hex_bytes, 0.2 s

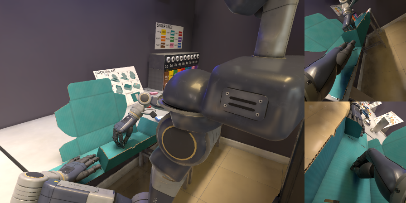R -115 472 775, -8 99 -7, -75 -11 -65, 0, tips 13 50 121, 21 47 124, 4 49 124, -13 51 122, -28 53 109. L -221 503 554, 10 92 39, -23 40 -89, 30, tips 56 -104 74, 27 -143 97, 4 -154 101, -17 -143 101, -40 -123 85. Base. Camera 1368, 1 31 95, 100 -4 0

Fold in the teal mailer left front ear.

800800800800800800FFF80080080080080080080080080080080080080080080081D72E8487F882F85CB0E800800800800800800808812810800800800800800800800800800
